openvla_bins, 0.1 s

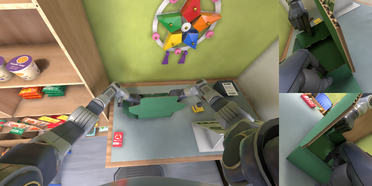R 223 68 877, -18 45 88, -98 1 -21, 34, tips 15 13 124, 15 80 125, 6 43 74, -10 40 66, -21 39 60. L -14 109 866, 11 69 71, -99 16 -1, 0, tips 18 -41 123, 16 -52 126, 6 -45 63, -10 -43 56, -22 -42 51. Base. Head -6 57. Camera 1688, 0 -54 -84

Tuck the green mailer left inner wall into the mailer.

127 129 127 128 133 130 78 128 130 128 128 126 128 128 128 128 128 128 128 128 128 128 128 129 128 128 128 128 0 128 128 128 128 128 128 128 128 128 128 128 128 128 128 128 128 128 128 128 128
